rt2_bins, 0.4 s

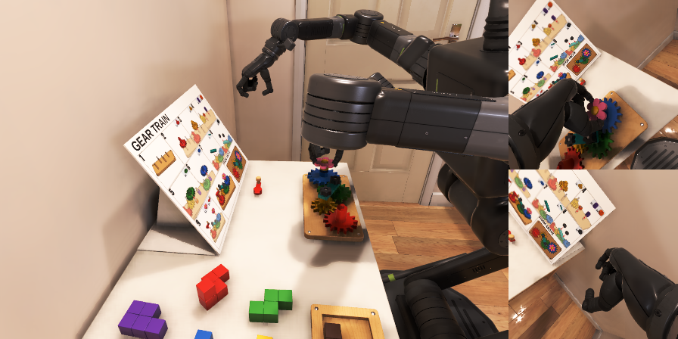R 558 -340 943, 0 1 -100, 94 33 0, 29, tips 16 17 107, 16 77 108, 6 44 74, -10 40 66, -21 39 60. L 351 -85 841, -1 -1 -100, -96 26 1, 23, tips 15 -20 124, 15 -72 125, 7 -45 63, -10 -42 56, -22 -42 51. Base. Camera 460 637 1235, 10 -86 -50, -99 -9 -4

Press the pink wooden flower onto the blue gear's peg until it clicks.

0 128 128 128 128 128 128 179 128 128 128 128 128 128 128 128 128 128 128 128 128 128 128 128 128 125 128 128 128 234 128 128 128 128 128 128 128 128 128 128 128 128 128 128 128 128 128 128
